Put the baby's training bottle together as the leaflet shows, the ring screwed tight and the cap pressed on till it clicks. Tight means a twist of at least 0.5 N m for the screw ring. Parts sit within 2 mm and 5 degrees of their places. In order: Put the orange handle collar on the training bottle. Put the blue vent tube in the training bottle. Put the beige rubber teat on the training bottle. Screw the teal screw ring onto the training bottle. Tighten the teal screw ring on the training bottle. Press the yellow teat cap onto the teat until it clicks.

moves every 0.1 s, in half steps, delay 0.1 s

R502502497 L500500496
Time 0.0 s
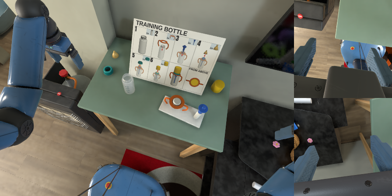C565 R618632271501600500405501532094e556590224 L420632349500600500595500468094e416596270

R495502497500498500500 L499502495
R491504495500494500500 L500502488
R481510489500486500500 L499502478
R466514483502478501500 L496504470
R451514481502472501500 L491506467
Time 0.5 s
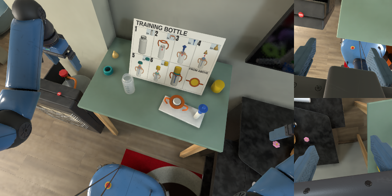C565 R613633270501600500403501525094e553592223 L418633347500600500595500468094e415597268

R441510487500470500500 L487510470
R439510490500470500500 L486512469
R440514491499470502500 L485512466
R442516492499472502500 L488510465
R443514491500472500500 L490512465
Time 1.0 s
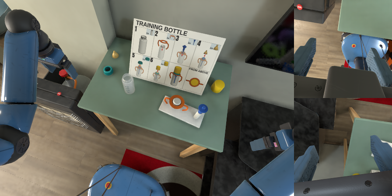C565 R597635267501600500400501496094e541599216 L414635338500600500595500468094e414601260

R444512489500470500500 L490512465
R444512489500470500500 L487508467
R443514491499470502500 L487508467
R443516491499470502500 L489510466
R443516491502472501500 L488510468
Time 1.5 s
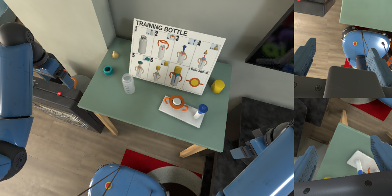C565 R581639265501600500405501468094e530603210 L411638329500600500595500468094e413603252

R441514490502472501500 L485510466
R441512487500470500500 L485510466
R440510484500470500500 L487510467
R443512483499470502500 L487510467
R445514487501470503500 L487510467
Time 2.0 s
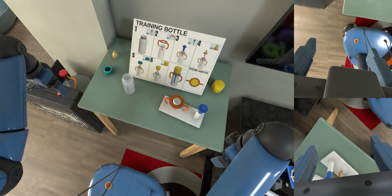C565 R564641262501600500419501442094e519605200 L406641321500600500595500468094e412605243

R446514490502472501500 L489512466
R445512487500472500500 L489512466
R445512487499470502500 L488510465
R447514488501470503500 L488510465
R447514488502472501500 L488510468
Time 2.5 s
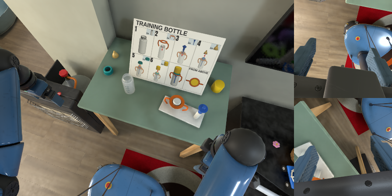C565 R548645259501600500439500421094e512605191 L402644312500600500595500468094e412606234

R447514488500472500500 L489510471
R457512491500478500500 L492508474
R472510493501486503500 L495506481
R487506495501492503500 L500504488
L500502496
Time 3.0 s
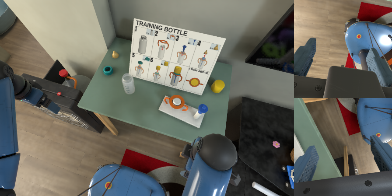C565 R536647257500600500456500410094e509605182 L399646306500600500595500468094e413606227

hold
hold
R502502497
hold
hold
R506504494 L506500494
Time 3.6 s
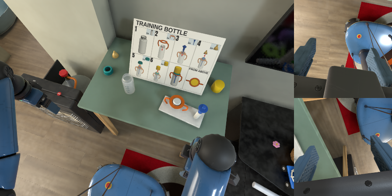C565 R536647257500600501456501410094e509604182 L399646306500600500595500468094e413606227

hold
hold
hold
B501500500
B504500500
B509499500
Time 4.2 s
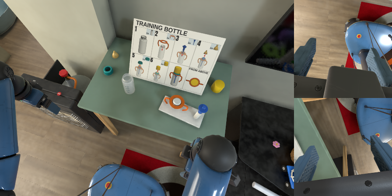C565 R536647257500600501456501410094e509604182 L400645306500600500595500468094e413606226

B514499499
B520499498
B527499497
L503502499 B533497494
B535497495
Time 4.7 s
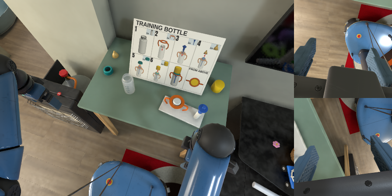C565 R537647265500600501457501410094e511604189 L400645312500600500595500468094e415606233

B535497497
B536497497
B538497496
B538498497
B537499498
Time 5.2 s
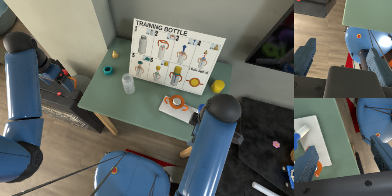C565 R546647284500600501456501410094e518604209 L409645332500600500595500468094e422606254

B535499500
B534500501
B532500500
B529501500
B526501500
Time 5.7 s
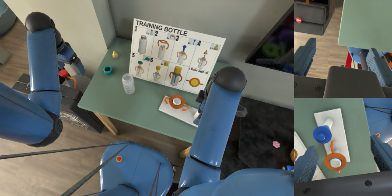C565 R553648303500600500456500410094e526604228 L417646352500600499594500467094e430606274

B522501500
B518500500
B514500500
B509500500
B504499500
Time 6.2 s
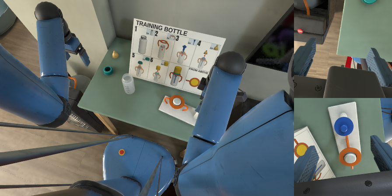C565 R556648314500600500456500410094e529605239 L420646364500600499594500467094e433606285

hold
hold
hold
hold
hold
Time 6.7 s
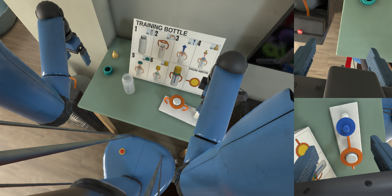C565 R557647314500600501456501410094e530605240 L421645364500600500594500467094e434606286

hold
hold
hold
hold
R495506497
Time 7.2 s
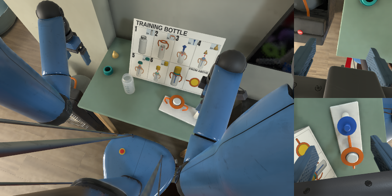C565 R557647315500600500456500410094e530605240 L420646364500600500594500467094e434606286

R486514501
R474522508
R462528515
R454530515
R452530516
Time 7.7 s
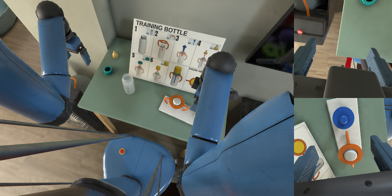C565 R551652317500600500456500410094e531604239 L421646364500600500594500467094e434606286

R450530515
R451532513
R460536509
R469542505
R482550503
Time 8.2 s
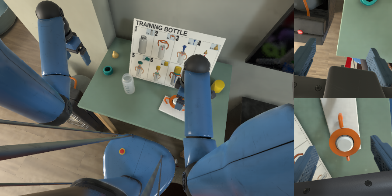C565 R537660322501600500456501410094e534605241 L421646364500600500594500467094e434606286

R490552501
R497538498
R501524498
R504512498
hold
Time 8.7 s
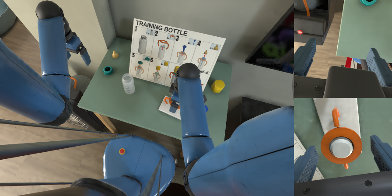C565 R534671322500600500456500410094e535605242 L421646364500600500594500467094e434606286

hold
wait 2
R501502498
R500502500
hold
hold
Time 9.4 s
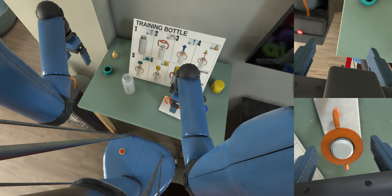C565 R534672323500600501456501410094e535605242 L421646364500600500594500467094e434606286

hold
R503504499500500500492
R503504499500500500484
R504504498
R502506497500500500473
hold
